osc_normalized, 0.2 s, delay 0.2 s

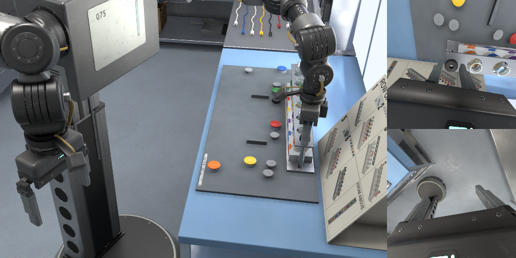R 394 -487 319, 0 0 -100, 0 -100 0, 110. L 619 191 129, 0 0 -100, -31 95 0, 39. Base. Camera 935 -886 915, -44 69 -58, 84 54 0

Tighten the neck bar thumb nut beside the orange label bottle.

[0.000, 0.000, 0.000, 0.000, 0.000, 0.000, -1.00, 0.002, 0.002, 0.000, 0.000, 0.000, 0.009, 0.64, 0.000, 0.000, 0.000]
